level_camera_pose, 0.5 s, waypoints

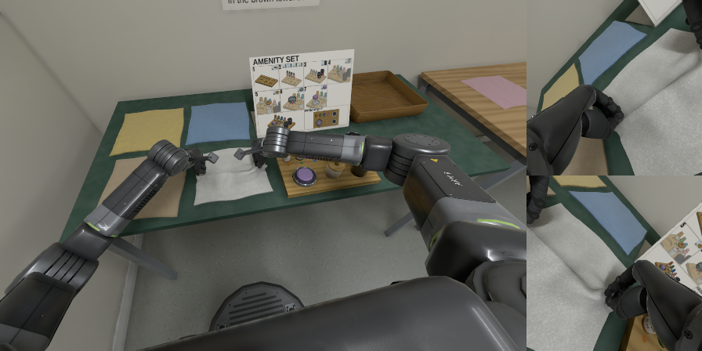R -13 564 478, 0 100 0, -36 0 93, 0, tips 17 38 123, 24 50 126, 5 49 123, -10 43 56, -22 42 51. L -221 563 435, 0 100 0, 5 0 -100, 0, tips 18 -52 119, 25 -53 126, 6 -43 117, -10 -43 56, -22 -42 51. Base. Head -12 52. Camera 594, 0 80 60, 100 0 0
R497641369500600500464500593000t500500500i500500500m500500500r500500500l500500500 L445641359500600500505500400000t500500500i500500500m500500500r500500500l500500500 B500500500 E500500

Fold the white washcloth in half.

Rt503536480i492479489m499487492l501499501 Lt502476486i493522490m499504499l501501501
